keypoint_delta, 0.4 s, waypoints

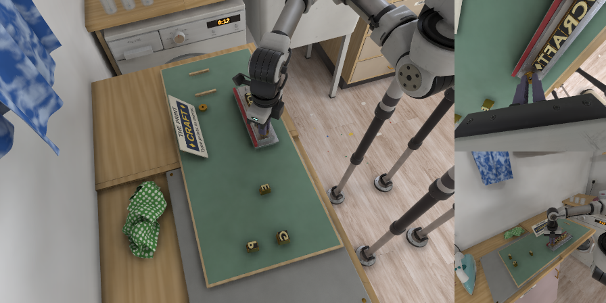R 45 689 507, 0 100 0, 49 0 87, 9. Base. Camera 1624, -7 84 53, 100 8 0

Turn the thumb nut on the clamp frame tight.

R500503500481500521519500478 B500500500
